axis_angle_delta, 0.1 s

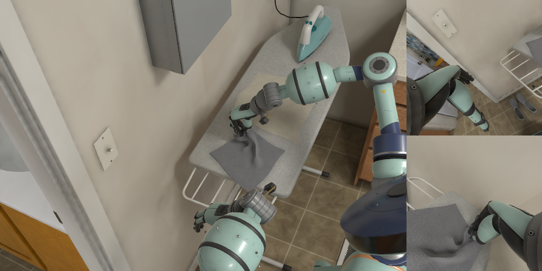R 572 -388 934, 0 -1 -100, 100 8 0, 0, tips 15 39 124, 21 44 123, 8 51 127, -13 47 121. L 426 51 1062, 0 0 -100, -100 0 0, 96, tips 15 12 123, 21 -106 124, 4 -106 125, -13 -107 122. Camera 117 577 2097, 36 -57 -74, -89 -45 -8

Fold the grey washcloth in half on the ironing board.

right position: -0.2 0.1 0.0; rotation: -0.14 -0.50 0.85 0.1; gripper: 0.0; thumb: 0.4 2.9 -1.4; index: -0.3 -1.5 -0.8; middle: -0.3 -1.2 -0.7; ring: 0.0 0.0 0.0
left position: 0.0 0.0 0.0
